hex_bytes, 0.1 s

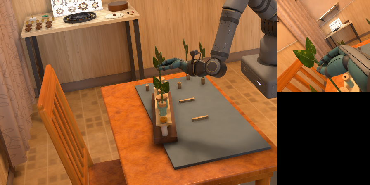R 19 578 1401, -99 13 -9, -9 1 100, 2, tips 13 32 104, 18 47 105, 4 47 105. Base. Camera 845, -5 43 90, 99 11 0

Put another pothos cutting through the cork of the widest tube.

7E6801803800800800FF5800800800800800800800800800800800800
